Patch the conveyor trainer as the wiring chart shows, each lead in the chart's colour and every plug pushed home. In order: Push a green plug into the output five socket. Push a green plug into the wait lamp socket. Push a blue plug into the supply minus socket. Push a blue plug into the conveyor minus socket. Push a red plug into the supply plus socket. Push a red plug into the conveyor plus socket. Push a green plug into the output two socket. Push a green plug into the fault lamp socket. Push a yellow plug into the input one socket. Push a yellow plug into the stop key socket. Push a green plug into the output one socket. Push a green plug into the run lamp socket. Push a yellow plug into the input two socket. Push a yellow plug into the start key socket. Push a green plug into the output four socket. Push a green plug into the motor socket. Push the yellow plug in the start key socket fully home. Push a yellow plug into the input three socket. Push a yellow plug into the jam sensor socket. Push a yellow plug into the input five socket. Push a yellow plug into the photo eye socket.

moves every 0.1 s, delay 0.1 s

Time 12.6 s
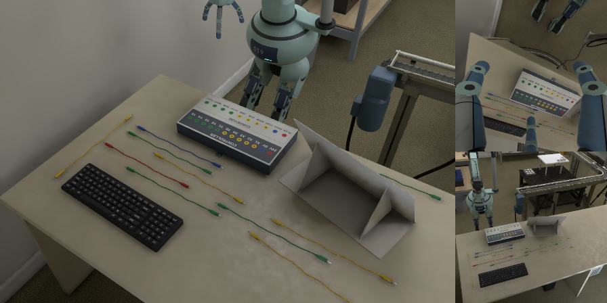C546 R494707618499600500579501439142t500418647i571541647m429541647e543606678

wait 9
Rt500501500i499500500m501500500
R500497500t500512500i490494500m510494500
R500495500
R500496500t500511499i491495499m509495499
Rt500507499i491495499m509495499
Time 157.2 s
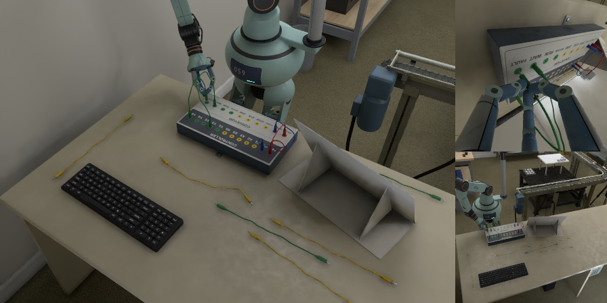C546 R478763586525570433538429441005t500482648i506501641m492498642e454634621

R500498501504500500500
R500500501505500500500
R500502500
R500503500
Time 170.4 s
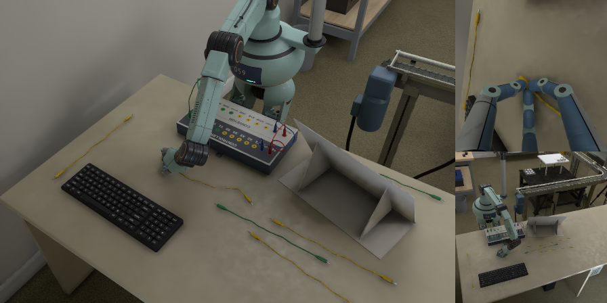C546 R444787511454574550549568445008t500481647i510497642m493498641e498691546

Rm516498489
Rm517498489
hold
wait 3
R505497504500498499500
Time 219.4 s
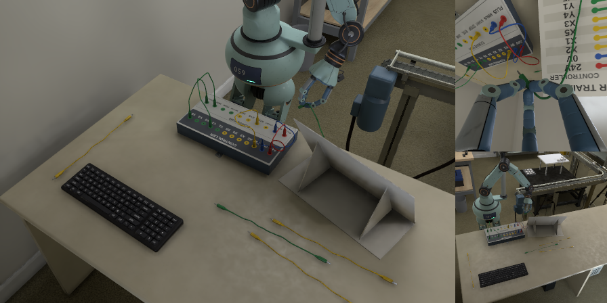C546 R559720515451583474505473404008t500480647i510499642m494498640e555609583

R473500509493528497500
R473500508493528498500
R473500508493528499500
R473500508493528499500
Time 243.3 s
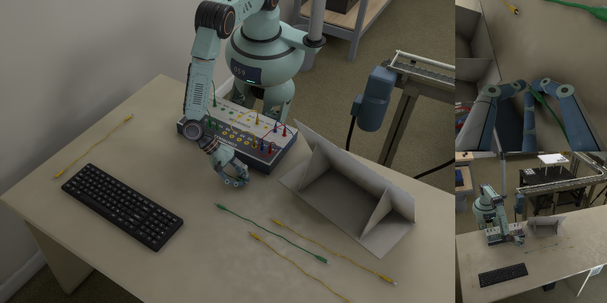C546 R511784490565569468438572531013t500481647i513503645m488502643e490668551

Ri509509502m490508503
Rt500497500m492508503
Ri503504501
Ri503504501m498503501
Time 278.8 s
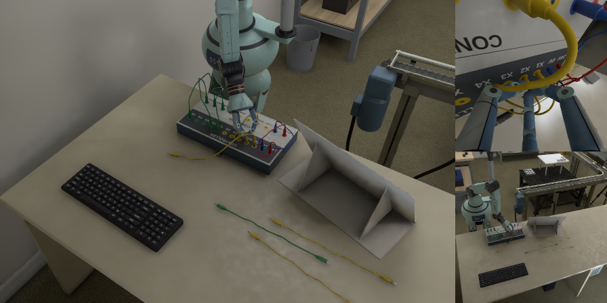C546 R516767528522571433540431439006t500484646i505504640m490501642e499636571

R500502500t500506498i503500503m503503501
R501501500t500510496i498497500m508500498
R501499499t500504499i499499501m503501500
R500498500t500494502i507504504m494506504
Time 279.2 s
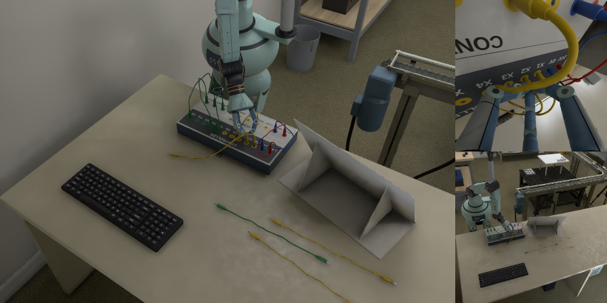C546 R516767528522572434540432438002t500491644i508504643m491503643e499636571

R500496501i508506505m493508505
R499492503i508506504m493508504
R498489507t500498501i502502501m497503501
R496484512i499499500m500499500
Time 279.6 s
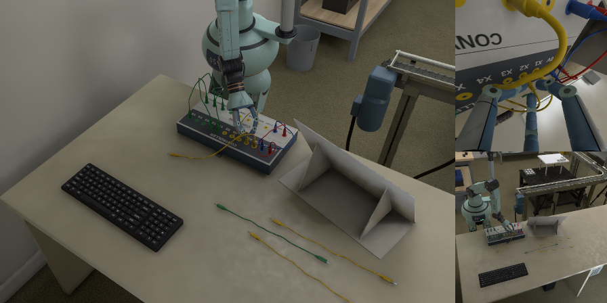C546 R516764529522572434540432438019t500484646i516509647m485510647e499634573

R494478514m502498499
R491474508500499502500i499499499
R487472500501498505500
R478469493504495510500
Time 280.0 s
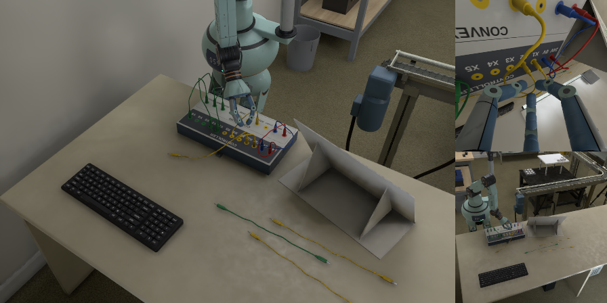C546 R512755533521573435542433439017t500484647i514508647m486508647e497625580

R468467489507492515500
R462475488510490518500
R461485488513490520500
R463493488515491521500
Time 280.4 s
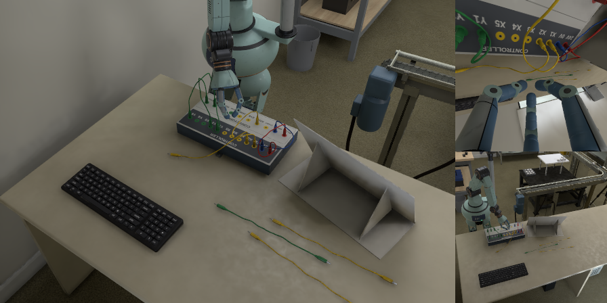C546 R498743529511583445563452439016t500484646i514508646m486508647e494612594

R466497488516491521500
R469501488516491521500
R470504488517492520500
R471508488518492521500
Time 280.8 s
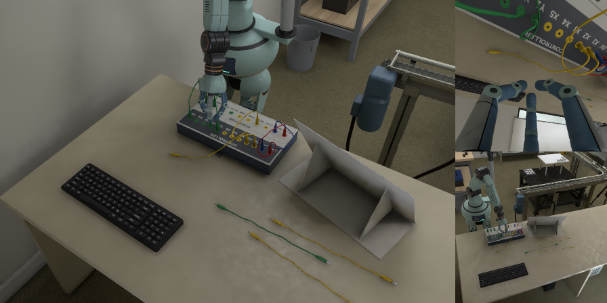C546 R483743525489593466580488442016t500484646i514508646m486508647e494611594

R476512490518493520500
R480518491519493520500
R483523492519493520500
R487527493519493520500
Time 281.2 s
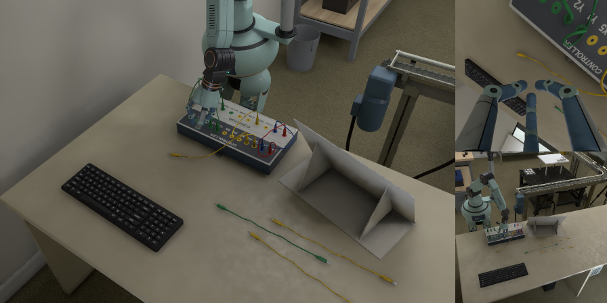C546 R472748522465593490584527453016t500484646i514508646m486508647e496621583

R490531494519493520500
R493535496519494520500
R494539497518495520500
R495539497515496517500
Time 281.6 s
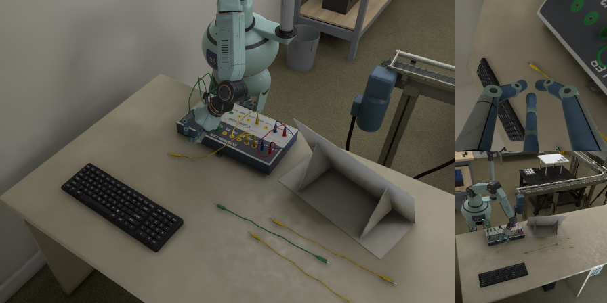C546 R467761520440579510575561473016t500484646i514508646m486508647e502640568

R495537498511497513500
R496530499506498507500
R497522499
R498511499
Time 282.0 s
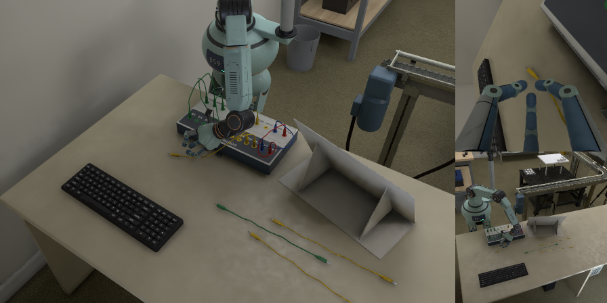C546 R464774519428567518565574484016t500484646i514508646m486508647e506663560

hold
hold
hold
R496503502
R490506504499499500500
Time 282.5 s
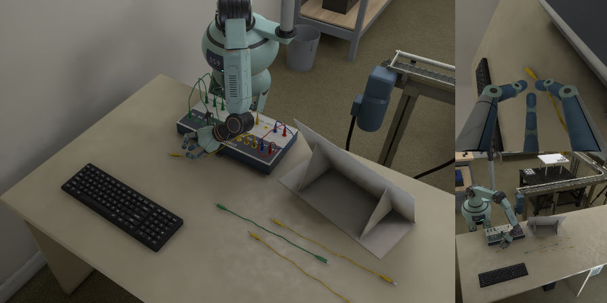C546 R464776519428567518565574484016t500484646i514508646m486508647e506665559

R485509506
R483511506
R484512505
R487511503
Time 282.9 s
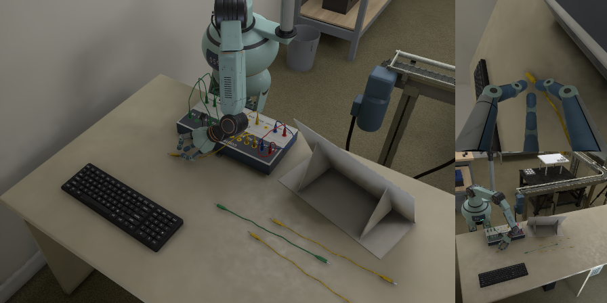C546 R458780521428567517565574484016t500484646i514508646m486508647e502667559

R493510502
R498510501
R500511500
R500511500
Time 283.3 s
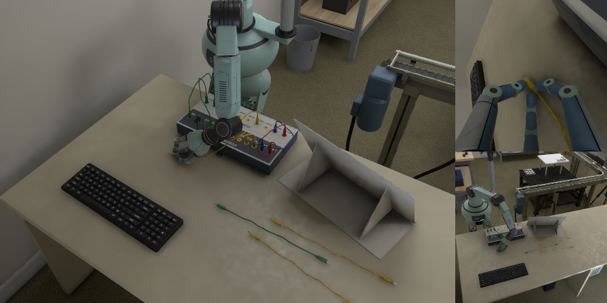C546 R454784522428567517565574484016t500484646i514508646m486507646e500670558

R499512501
R498513501i500505502m498506502
Ri501507504m497507504
Ri502511505m496511505
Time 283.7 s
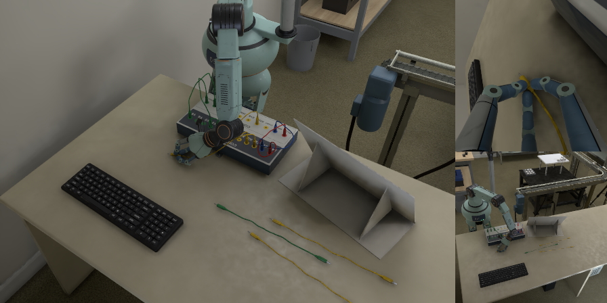C546 R455786522427567516565574484013t500484647i514498643m488499643e500673558

R496509502i502513505m495513506
Ri503515505m495515506
Ri486502496m515501495
Ri479498488m520498488
Rm520498488
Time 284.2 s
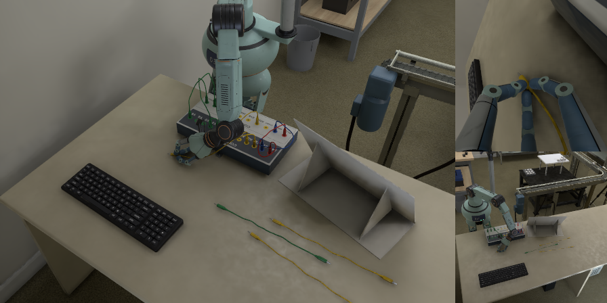C546 R455787522427567516565574484012t500483647i513497643m488497643e500673558

Rt500502500
hold
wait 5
R502493502501499499500
R509479502502497499500
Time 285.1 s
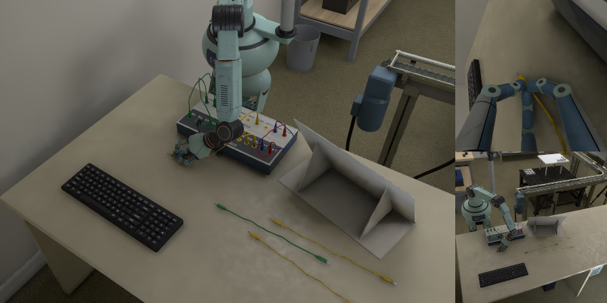C546 R455787522427567516565575484008t500481647i509496641m493496640e500673558

R517463500507490498500
R524455500513482496500t500501500
R528457498515478496500
R530464495515476497500
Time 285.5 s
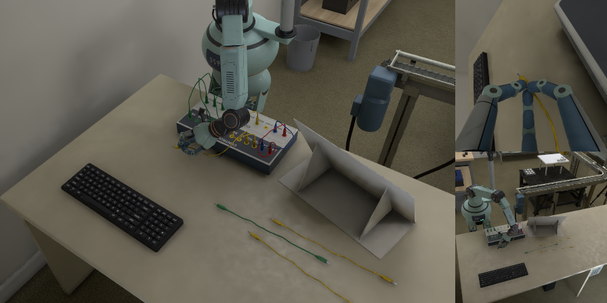C546 R462774522427568512568573502006t500483647i508497641m493498641e504659561

R530472494515476498500
R530474493515476498500
R529478493515477498500
R529480493515476499500
